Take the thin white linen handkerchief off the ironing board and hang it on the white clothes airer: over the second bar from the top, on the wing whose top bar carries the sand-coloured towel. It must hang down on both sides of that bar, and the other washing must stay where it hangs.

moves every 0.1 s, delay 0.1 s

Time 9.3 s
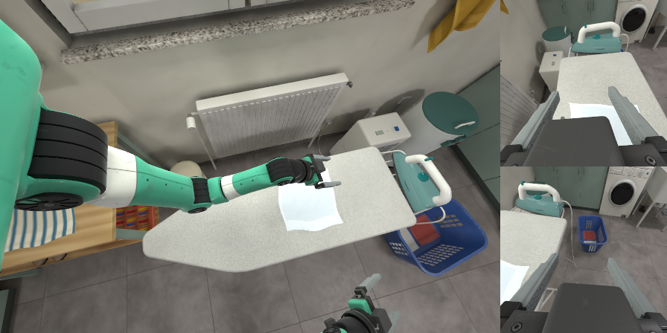C569 R591651217579557524529500404080e485626185 L573652305582554519522500403080e463626280 E576569

R469528548498487506500
R467529547498487506495
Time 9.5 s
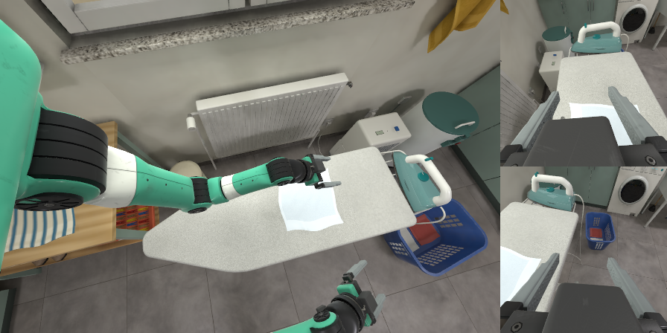C569 R586656226575559529536499407071e484626186 L573652305582554519522500403080e463626280 E576569

R464529545497487506500
R462529543497487505497
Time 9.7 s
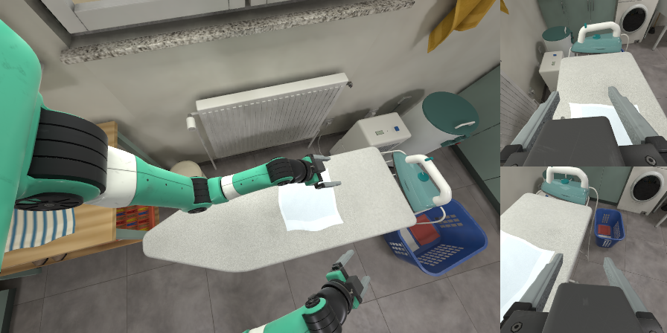C569 R581660234571562533543500410066e483627187 L573652305582554519522500403080e463626280 E576569

R459529541497487505500
R458529539497487505497
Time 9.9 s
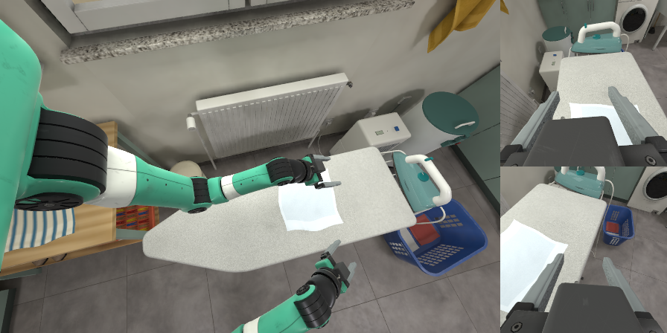C569 R575666242566565537550499413063e481627188 L573652305582554519522500403080e463626280 E576569

R456529537497487506500
R455529534497487506497
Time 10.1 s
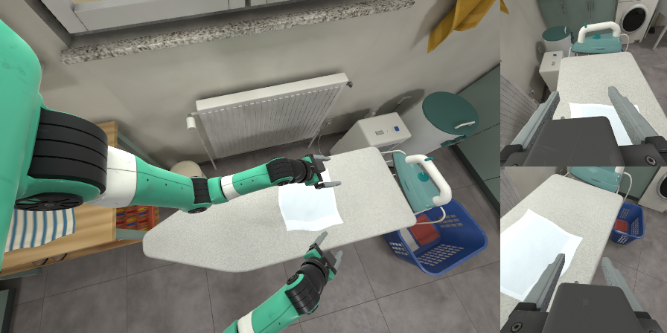C569 R567671249561568541556499417060e479627189 L573652305582554519522500403080e463626280 E576569

R452529531496487505500
R453530528496487505495
